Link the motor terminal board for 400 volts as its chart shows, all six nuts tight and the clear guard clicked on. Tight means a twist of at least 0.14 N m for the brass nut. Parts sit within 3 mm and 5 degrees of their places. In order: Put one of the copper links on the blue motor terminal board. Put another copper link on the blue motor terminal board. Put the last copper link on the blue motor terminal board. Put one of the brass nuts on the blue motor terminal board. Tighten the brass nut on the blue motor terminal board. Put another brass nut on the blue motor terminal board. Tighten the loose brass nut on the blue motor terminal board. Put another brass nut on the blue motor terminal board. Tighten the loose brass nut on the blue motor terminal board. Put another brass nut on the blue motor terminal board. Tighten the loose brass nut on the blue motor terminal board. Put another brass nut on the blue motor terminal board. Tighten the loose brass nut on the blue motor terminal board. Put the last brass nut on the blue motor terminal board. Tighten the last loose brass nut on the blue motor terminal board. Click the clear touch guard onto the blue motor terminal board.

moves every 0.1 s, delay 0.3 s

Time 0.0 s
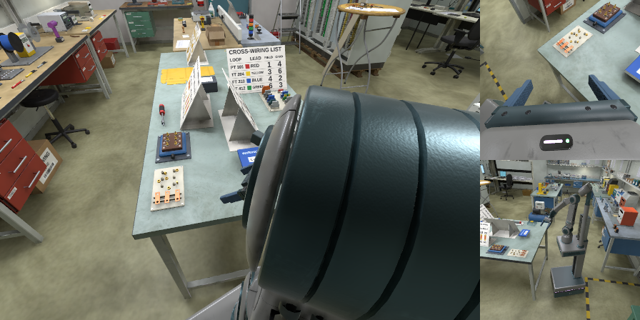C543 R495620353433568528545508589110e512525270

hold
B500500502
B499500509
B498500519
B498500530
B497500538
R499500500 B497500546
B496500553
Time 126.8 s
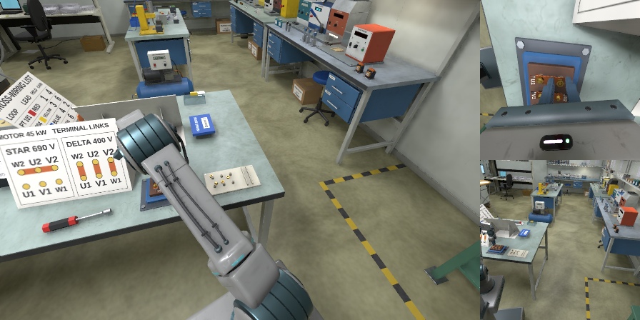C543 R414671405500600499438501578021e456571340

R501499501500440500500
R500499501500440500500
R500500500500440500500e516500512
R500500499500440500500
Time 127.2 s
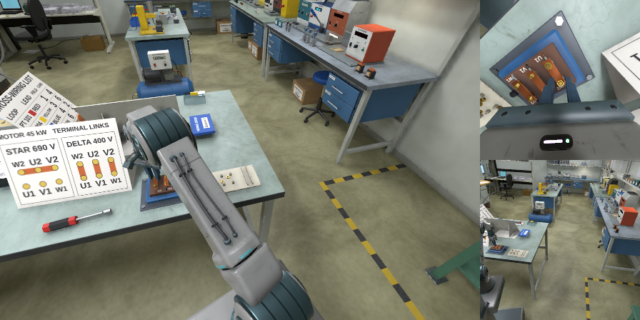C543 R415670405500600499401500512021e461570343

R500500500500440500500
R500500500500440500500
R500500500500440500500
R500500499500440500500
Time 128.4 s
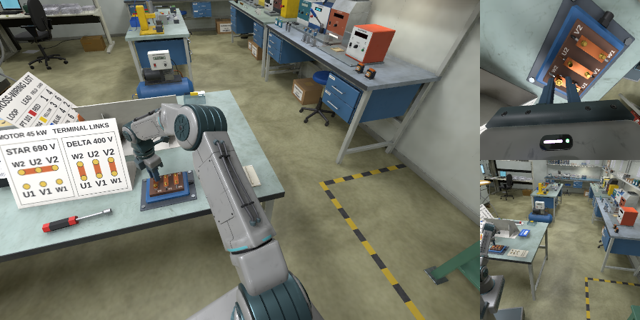C543 R414670405500600499584499446021e477574357

R501500501500457500487
R500500500500474500500
hold
hold
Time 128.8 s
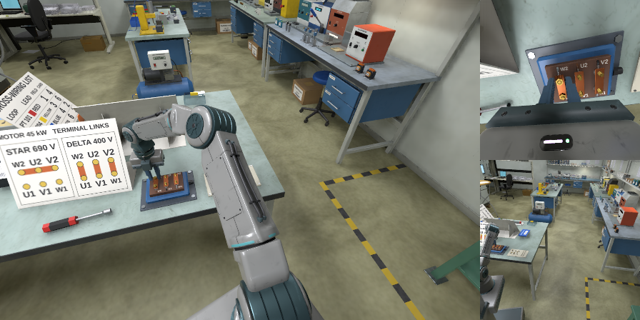C543 R414670405500600499597500525021e482577361

R500500500500505500495
R500500500500525500500
R500500500500547500500
R501500500500558500500
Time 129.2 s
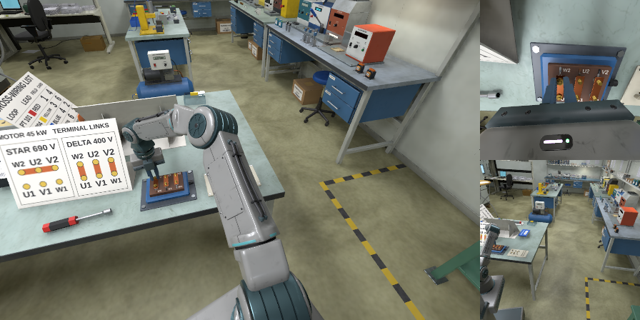C543 R414670405500600499593500537012e483578362

R501500500500560500500
R501500500500560500500
R501500500500560500500
R501500500500560500500
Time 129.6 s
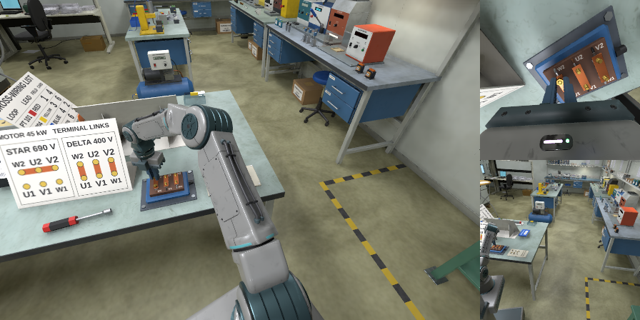C543 R414670405500600499596500471012e480576359

R501500500500560500500
R501500499500560500500
R501500499499560500500
R501500499499560500500
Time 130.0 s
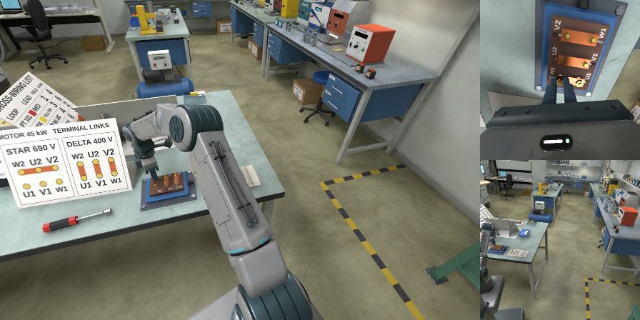C543 R414671405500600499538500407012e475573355

R501500499499560499500
R501500499499560499500
R501500499499560500500
R501500499500560500500
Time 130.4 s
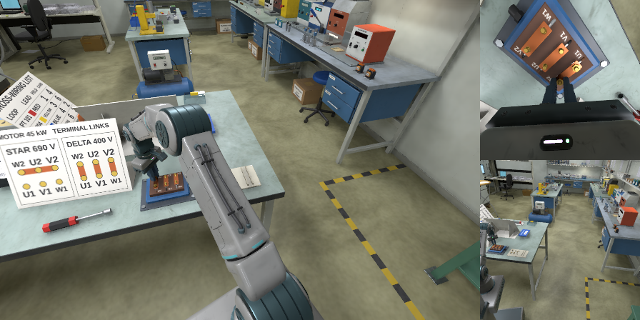C543 R414671405500600500442500419012e468570349

R501500499500560500500
R501500499499560500500
R501500499499560500500
R501500499500560500500
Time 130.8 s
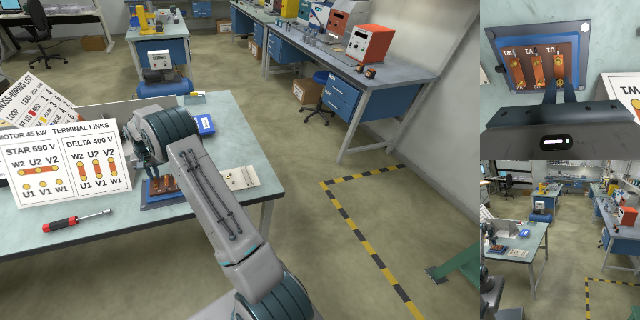C543 R414671406500600500400500495012e463570344

R501500499500560500500
R501500499500560500500
R501500499500559500500
R501500499500553500500
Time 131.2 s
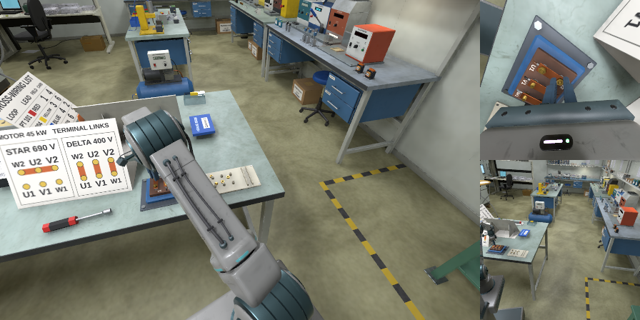C543 R415671406500600500425500567012e458570341

R501500499499544500500
R501500500499526500500
hold
R500500500500501499500
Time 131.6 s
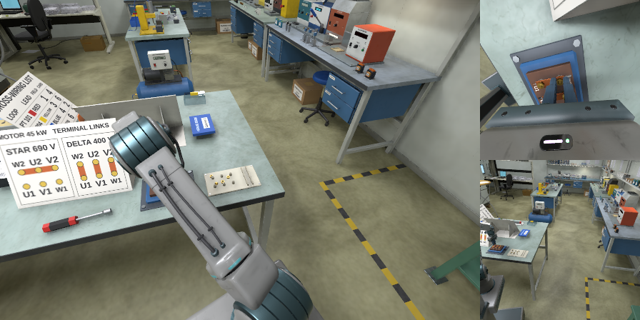C543 R415671406500600500498500600012e453571337

hold
hold
R500500500500500500514
R500500500500500500509
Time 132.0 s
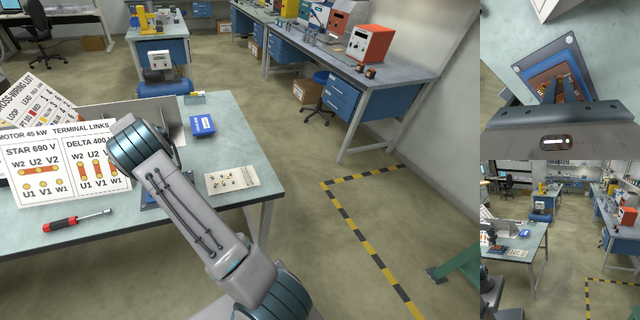C543 R415671406501600499513501599012e451572336

hold
hold
R501500499500496500500
R501500499500475500500e509496506
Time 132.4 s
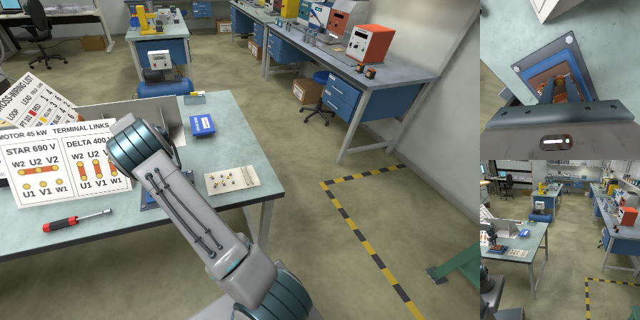C543 R415671406500600499513501599021e451572336

R500500500500453500500
R500499501500442500500
R500499500500440500500
R500500500500440500500
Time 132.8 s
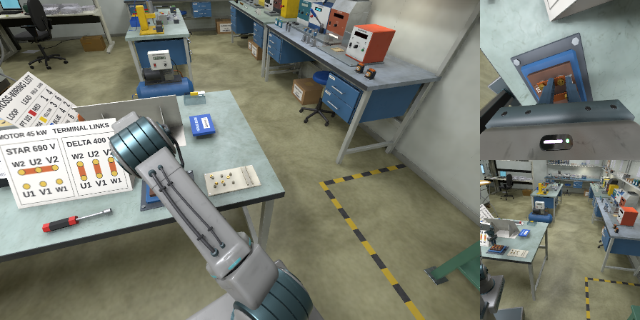C543 R415671406501600499488501599021e453572337

R500500500500440500500
R500500500500440500500
R500500500500440500500
R500500500500440500500
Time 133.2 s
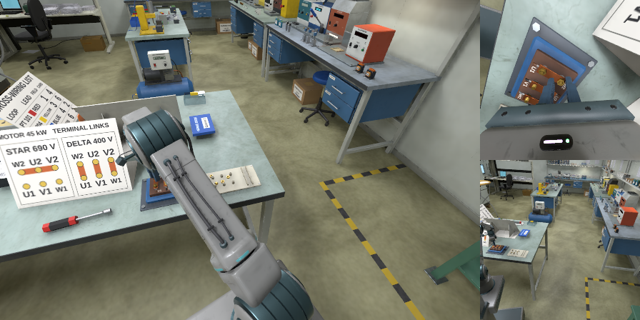C543 R415671405501600499415501553021e458570341

R500499500500440500500
R500499500500440500500
R500500500500440500500
R500500500500440500500
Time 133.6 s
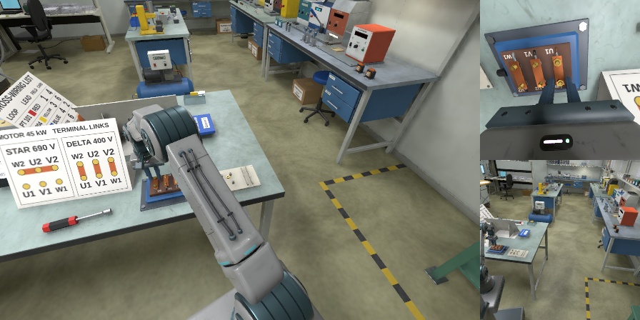C543 R415671405500600499405500467021e464570346

R500500500500440500500
R500500500500440500500
R501500500500440500500
R500500500500440500500
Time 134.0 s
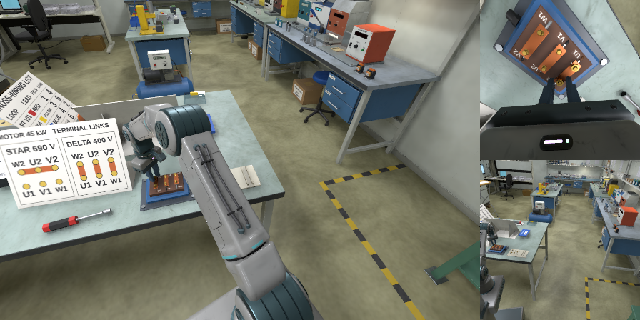C543 R414670405500600499466499406021e470570350

R500500500500440500500
R500500500501440500500
R501500500501441500500e514507511
R500500500500440500500
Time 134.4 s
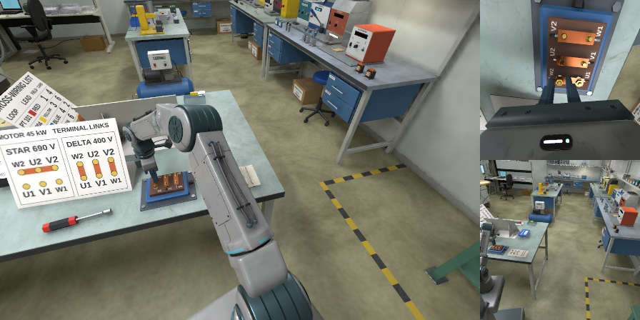C543 R414670405500600499553499415021e475572355

R500500500500441500500
R500500500500447500500
R500500499500456500487
R500500500500474500500
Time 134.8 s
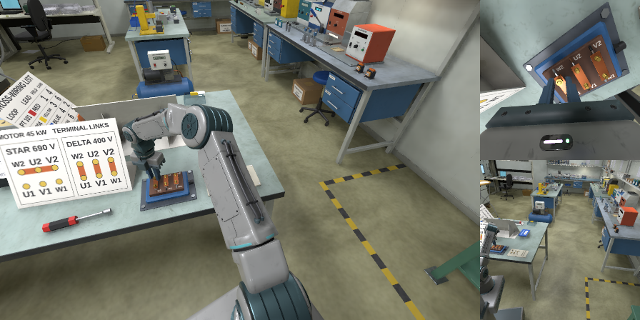C543 R414670405500600499600500498021e482576360

hold
hold
R500500500500505500500
R500500500500525500495
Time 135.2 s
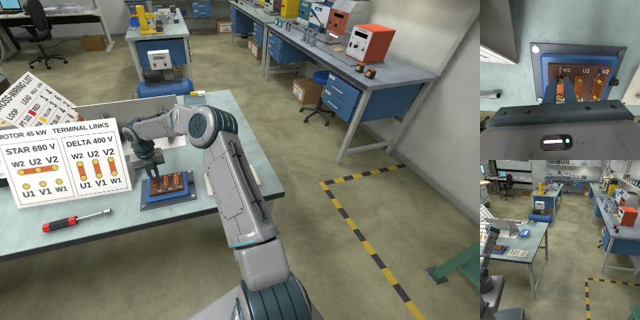C543 R414670405500600499592501539012e483578362

R500500500500547500500
R500500500500558500500
R501500500500560500500
R501500500500560500500
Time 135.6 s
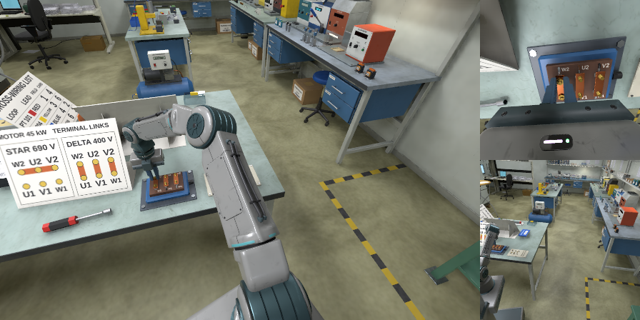C543 R414670405500600499599500515012e483578361

R501500500500560499500
R501500500500560499500
R501500500499560500500
R502500500499560500500
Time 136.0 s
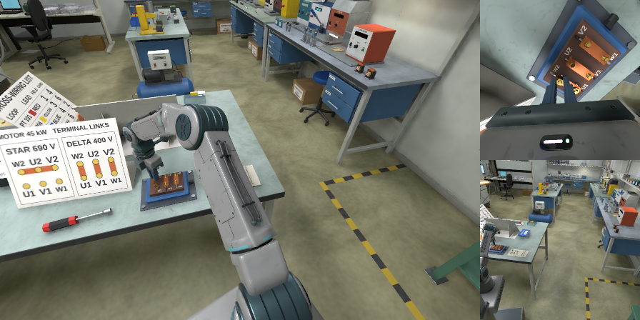C543 R414670405499600499574500433012e478574357

R502500499499560500500
R502500499499560499500e489497491
R502500499499560499500
R502500499499560499500
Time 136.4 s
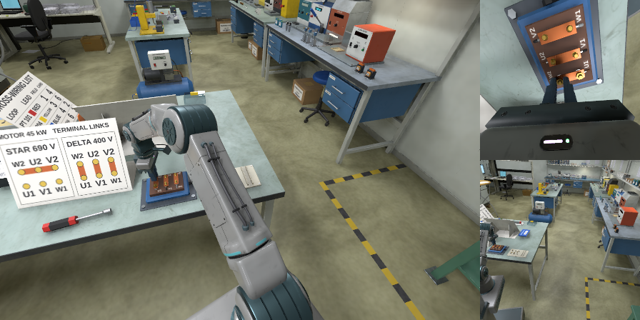C543 R414671405499600499483499402012e471571351

R502500499499560500500
R502500499500560500500
R501500499499560500500
R501500498499560500500
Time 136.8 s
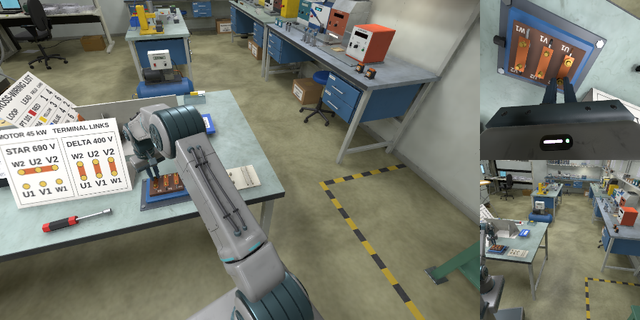C543 R414671406500600499418499442012e467570348

R501500498499560499500
R501500499499560499500
R501500499500560500500
R501501499500560500500
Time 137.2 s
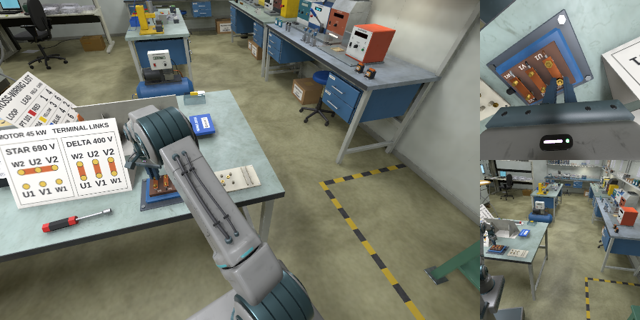C543 R414671406500600500404500528012e462570344

R501501499500559500500
R501501499500553500500
R501501499500544500500
R500500500500526500500
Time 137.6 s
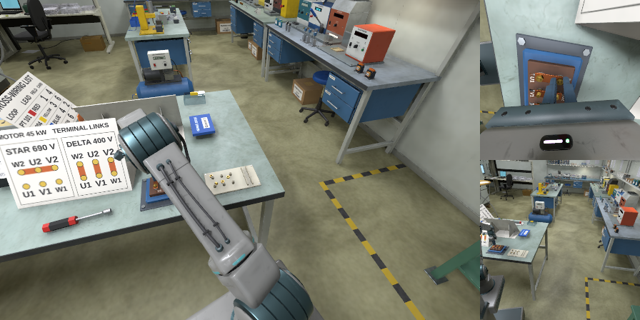C543 R415671406500600500462500592012e456571339

hold
hold
hold
R500500500500500500514
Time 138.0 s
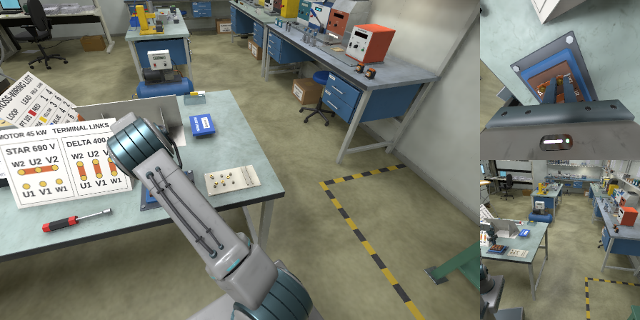C543 R415671406500600500513500599012e452572336

R500500500500500500509
hold
hold
R500500500500487500500
R500500500500463499500
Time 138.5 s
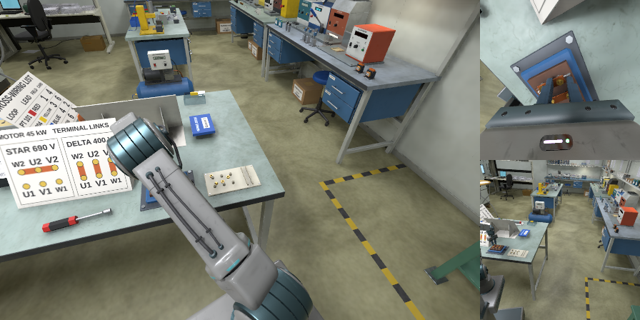C543 R415671406500600500513500599022e452572336

R501500500500446499500
R501500500500440500500
R500500500500440500500
R500499500500440500500
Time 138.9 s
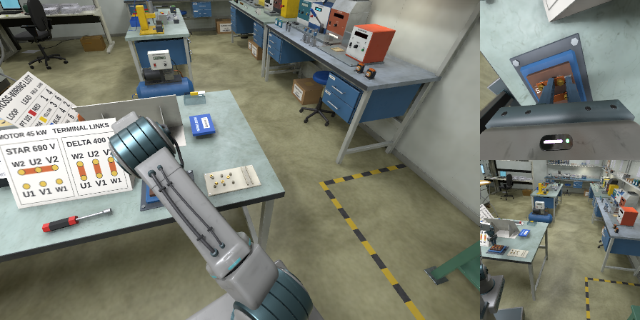C543 R415671406501600500478500598021e454571338

R500499500500440500500
R500500500500440500500
R500500500500440500500
R500500500500440500500
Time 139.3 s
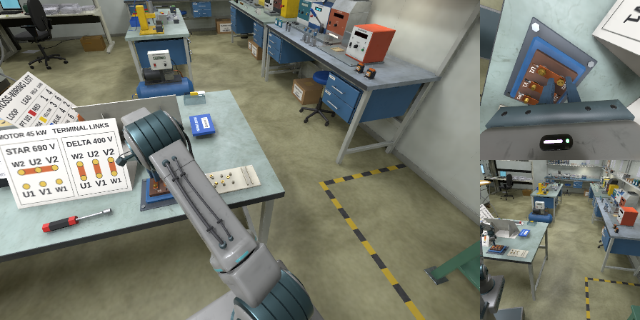C543 R415671405500600500415501553021e459570342

R500500500500440500500
R500500500500440499500e515503513
R500500500500440499500
R501500500500440500500
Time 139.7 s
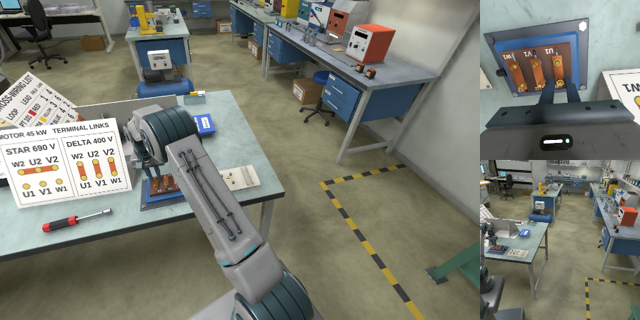C543 R415671405500600499405500467021e465570346

R500500499500440500500
R500500499500440500500
R500500500500440500500
R501500500500440500500
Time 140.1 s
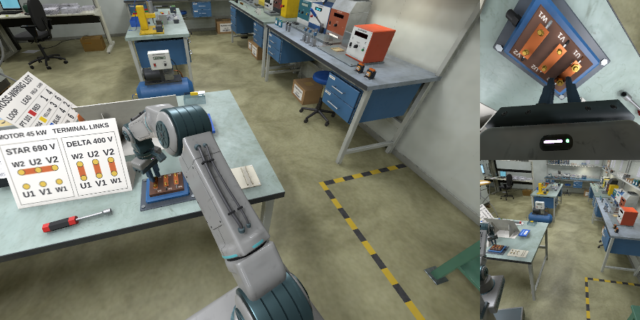C543 R414671405500600499466499406021e471571351

R500500500500440500500
R500500500500440500500
R500500501500440500500
R500500500500441500500
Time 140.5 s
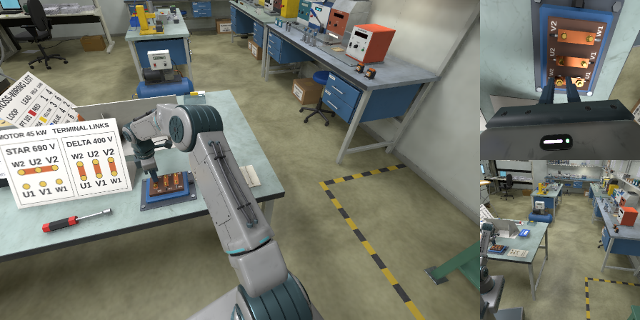C543 R414671405500600499553499415021e476573355

R500500499500444500500
R500499500500450500500
R500500500500465500487
R500500500500484500500
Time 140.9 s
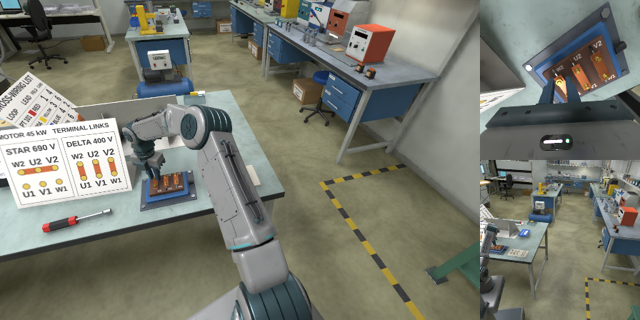C543 R414671405500600499599500487021e480576359

R500500499500496500500
hold
R501500500500514500500
R501500500500537500495e497496496
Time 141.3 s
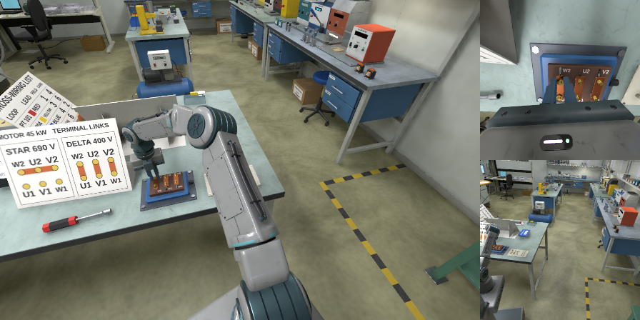C543 R414671405500600499592500539012e483578361

R501500500500554500500
R501500500500560500500
R501500500500561500500
R501500500500561500500
